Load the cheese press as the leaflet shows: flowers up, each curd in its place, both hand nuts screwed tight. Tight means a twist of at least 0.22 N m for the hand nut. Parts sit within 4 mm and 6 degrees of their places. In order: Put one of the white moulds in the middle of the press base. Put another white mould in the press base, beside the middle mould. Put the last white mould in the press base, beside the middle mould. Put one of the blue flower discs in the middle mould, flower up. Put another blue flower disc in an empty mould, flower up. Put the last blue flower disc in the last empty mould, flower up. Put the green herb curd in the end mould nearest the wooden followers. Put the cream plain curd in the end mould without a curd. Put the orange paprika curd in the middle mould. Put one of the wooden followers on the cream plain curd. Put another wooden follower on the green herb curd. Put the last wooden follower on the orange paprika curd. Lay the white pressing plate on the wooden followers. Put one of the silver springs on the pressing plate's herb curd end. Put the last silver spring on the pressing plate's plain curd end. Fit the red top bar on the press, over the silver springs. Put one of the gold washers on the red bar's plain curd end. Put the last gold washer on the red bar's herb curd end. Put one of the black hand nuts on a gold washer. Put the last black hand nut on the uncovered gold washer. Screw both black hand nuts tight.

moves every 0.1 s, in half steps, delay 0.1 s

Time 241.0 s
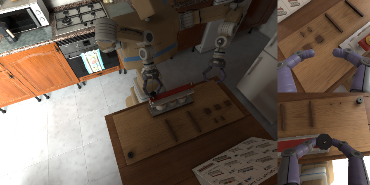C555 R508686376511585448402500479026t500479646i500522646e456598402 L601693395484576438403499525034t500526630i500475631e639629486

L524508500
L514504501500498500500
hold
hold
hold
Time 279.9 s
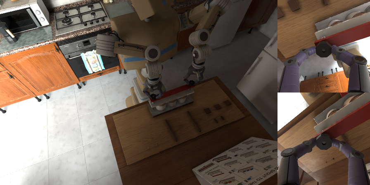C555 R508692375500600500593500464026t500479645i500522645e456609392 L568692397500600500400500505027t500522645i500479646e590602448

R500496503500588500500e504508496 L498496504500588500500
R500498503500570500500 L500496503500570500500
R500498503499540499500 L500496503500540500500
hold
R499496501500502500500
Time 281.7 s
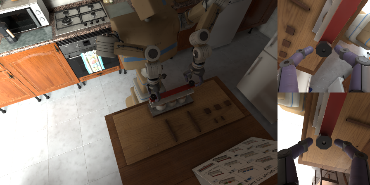C555 R508692375500600500562500421046t500468646i500531647e456610392 L568692397500600500417500555045t500531646i500469646e587600449

R500498503500422500500 L499498501500422500500
R499498501500404500500e506484513 L499498501500404500500
R499498501500394500500 L498498504500396500500
R498496504500394500500 L498498504500396500500
R498498504500396500500 L500498503500396500500
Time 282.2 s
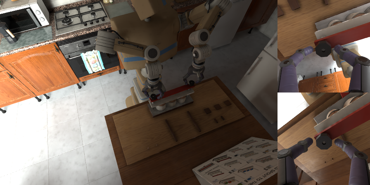C555 R508692375500600500600500494047t500468646i500531647e457606395 L568692397500600500403500475045t500531646i500469646e591603447

R499498501500394500500e510484518 L500498503500394500500
R499498501500394500500 L500498503499394499500
R500496503500394500500 L497498503500394500500
R500496503500396500500 L497498503500396500500
R499498501500394500500e505496506 L500498503501392499500
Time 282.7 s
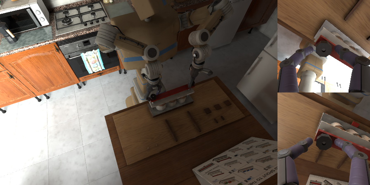C555 R508692375500600500568500573047t500468646i500531647e458603398 L568692397500600499458499409045t500531646i500469646e594607445

R497498503500396500500e501502499 L500498503501396499500e496506493
R497498503500392500500 L497498503500394500500
R500496503500396500500e503502497 L497496503500396500500e496500498
R500496503499394499500e502508493 L500498503500392500500e496500498
R500498503500392500500 L500498503500392500500e494498500
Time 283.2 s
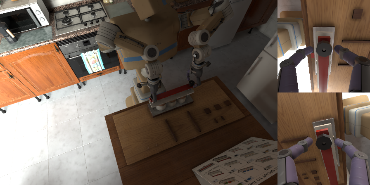C555 R508692375500600500478500598047t500468646i500531647e458601399 L568692397500600500551500414045t500531646i500469646e595609444

R500498503500396500500e506502500 L499498501500396500500
R500496503500394500500e500506494 L500496503500394500500e497502497
R499498501500396500500 L500498503500396500500
R497498503500394500500e501504499 L498498504500394500500e496502498
R498498504499394499500 L498498504500394500500e494496500
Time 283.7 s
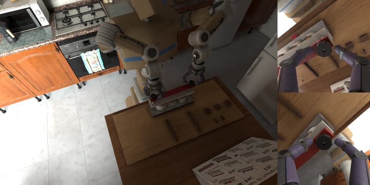C555 R508692375500600500407500538047t500468646i500531647e458602399 L568692397500600500600500493045t500531646i500469646e595609444

R498498504499394499500e502504496 L500496503500394500500e496498498
R499496501500392500500e503506495 L499496501500392500500e497502497
R499498501500396500500 L499498501500396500500e500506497
R499498501500396500500e504504499 L500498503500396500500e499502499
R498498504500396500500 L500498503500396500500e501504499
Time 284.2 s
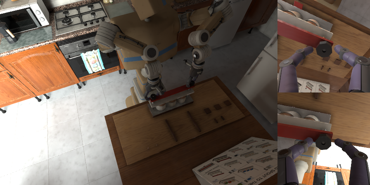C555 R508692375500600500423500437047t500468646i500531647e458601399 L568692397500600501554500584045t500531646i500469646e595609444

R500498503500398500500e504504496 L500498503500398500500
R500496503500412500500 L500498503499410499500e502506496
R499498501500432500500 L498498504499432499500e497498500
R497498503500460500500 L497498503500462500500
hold
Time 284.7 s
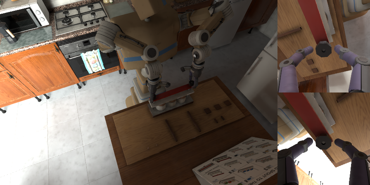C555 R508692375500600500480500402047t500468646i500531647e458601400 L568692397500600500489500599045t500531646i500469646e595609444

L500498503500498500500
hold
hold
Rt500505501i500494500 Lt500494500i500505501
Rt500511501i500488500 Lt500488500i500511501
Rt500511501i500487500 Lt500488500i500512500
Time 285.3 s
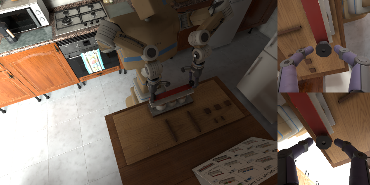C555 R508692375500600500482500402041t500471646i500529647e458601400 L568692397500600500487500599040t500528646i500471647e595609444

Rt500503499i500495499 Lt500497499i500505499
Rt500510496i500484494 Lt500490496i500515494
Rt500520492i500471487 Lt500481491i500528487
R500496503500504500500t500525489i500465482 L497496503499504501500t500475489i500535483
R500496503500526500500t500525489i500465482 L497496503499526501500t500475489i500534483
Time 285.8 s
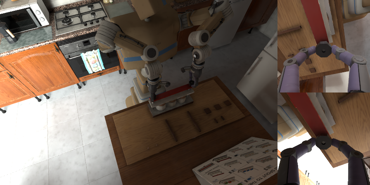C555 R508692375500600500481500402027t500477646i500521646e458601400 L568692397500600500487500599027t500522645i500478646e595609444

R500496503499552499500t500526489i500464482 L499496501500552500500t500475489i500535483
R500496503499576499500 L499496501500578500500
R499496501500596500500 L499496501500596500500e484482509
R500496500500604500500 L499496501500604500500
R499496501500606500500 L497496503499606499500
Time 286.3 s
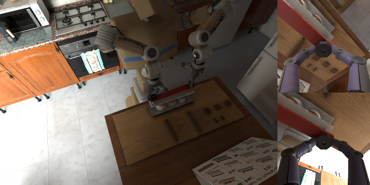C555 R508692375500600500421500439026t500478646i500521646e457604397 L568692397500600500557500582027t500522645i500478646e593606446

R499496501500606500500 L499496501500604500500
R499496501500608500500 L499496501500608500500
R499496501500606500500 L497496503500606500500e481484509
R499496501499604501500 L497496503500606500500
R497496500499606501500e505510493 L497496503500608500500e490494501
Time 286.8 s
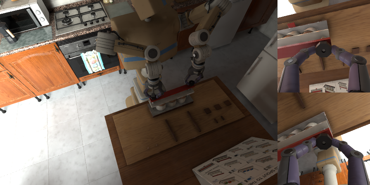C555 R508692375500600500405500531026t500478646i500522646e456609393 L568692397500600500600500500027t500522645i500478646e589602448

R497496500499604499500e503504497 L497496503500604500500e502504496
R497496500499608499500e503500500 L497496503500606500500
R496496501500608500500 L497496503500606500500e500502497
R496496501500606500500e506502500 L497496503500604500500e503506495
R496496501500604500500e504500502 L497496503500604500500
